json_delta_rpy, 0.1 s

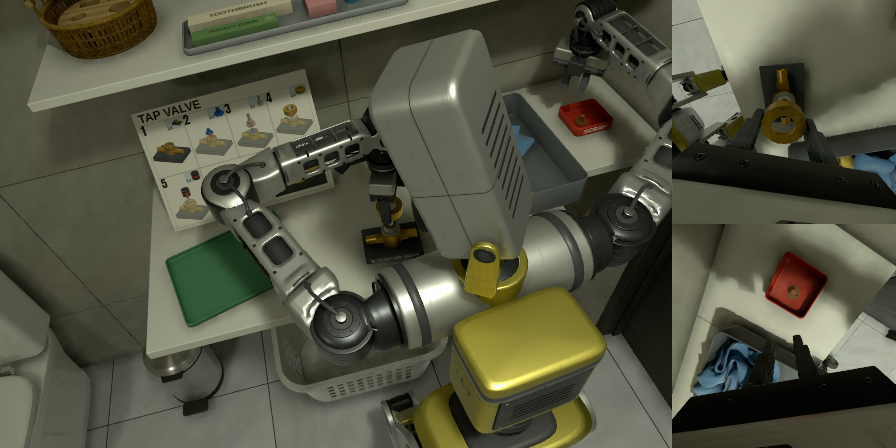R 510 -495 151, 14 -10 -99, -80 -60 -5, 26. L 360 35 136, 0 -1 -100, 86 -50 0, 55. Base. Camera -316 257 931, 64 -10 -76, -31 -94 -14

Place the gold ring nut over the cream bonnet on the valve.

{"left": {"position": {"x": -0.2, "y": 0.3, "z": -8.2}, "grip": 0.41}}
